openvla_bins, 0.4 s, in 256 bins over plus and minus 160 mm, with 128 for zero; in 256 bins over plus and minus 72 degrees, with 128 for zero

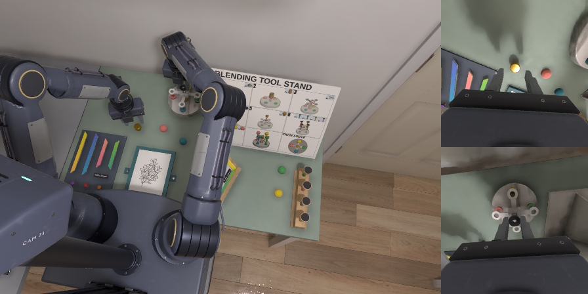R -140 -228 1154, -1 37 93, 98 18 -6, 24. L -323 -97 1153, 0 37 93, 98 -18 7, 46. Base. Camera 1105, 0 -37 -93

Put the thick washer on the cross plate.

129 132 137 128 128 128 48 128 128 128 128 128 128 107 128 128 128
